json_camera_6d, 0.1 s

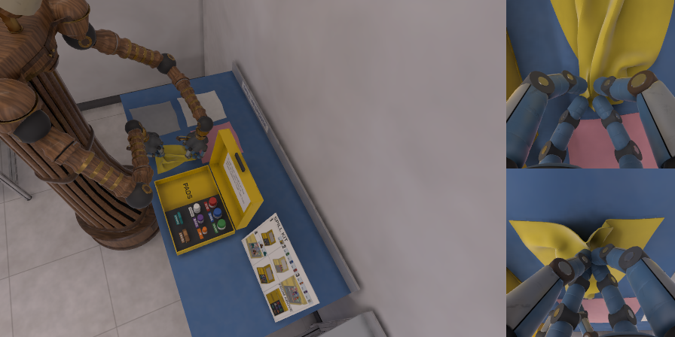R -535 -87 1744, 19 40 90, 45 -85 29, 0, tips 0 -8 182, 13 0 179, 2 11 182, -10 2 184. L -359 -83 1768, -40 51 76, -79 -61 -1, 17, tips 0 19 178, 19 0 177, 0 -18 177, -17 0 178. Base. Camera 2392, 11 -49 -86
{"right": {"position": [-0.535, -0.087, 1.744], "rotation": [-0.873, -0.350, 0.339, 0.450, -0.846, 0.287], "gripper": 0.000, "thumb": [0.000, -0.008, 0.182], "index": [0.013, 0.000, 0.179], "middle": [0.002, 0.011, 0.182], "ring": [-0.010, 0.002, 0.184]}, "left": {"position": [-0.359, -0.083, 1.768], "rotation": [-0.462, 0.600, -0.653, -0.789, -0.614, -0.006], "gripper": 0.017, "thumb": [0.000, 0.019, 0.178], "index": [0.019, 0.000, 0.177], "middle": [0.000, -0.018, 0.177], "ring": [-0.017, 0.000, 0.178]}, "base": [0.000, 0.000, 0.000]}

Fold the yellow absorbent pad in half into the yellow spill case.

{"right": {"position": [-0.535, -0.090, 1.739], "rotation": [-0.873, -0.350, 0.338, 0.450, -0.846, 0.287], "gripper": 0.000, "thumb": [0.000, 0.000, 0.178], "index": [0.007, 0.000, 0.176], "middle": [0.000, 0.001, 0.176], "ring": [0.002, 0.000, 0.178]}, "left": {"position": [-0.358, -0.086, 1.764], "rotation": [-0.462, 0.600, -0.653, -0.788, -0.615, -0.007], "gripper": 0.014, "thumb": [0.000, 0.016, 0.179], "index": [0.017, 0.000, 0.178], "middle": [0.000, -0.017, 0.179], "ring": [-0.015, 0.000, 0.179]}, "base": [0.000, 0.000, 0.000]}
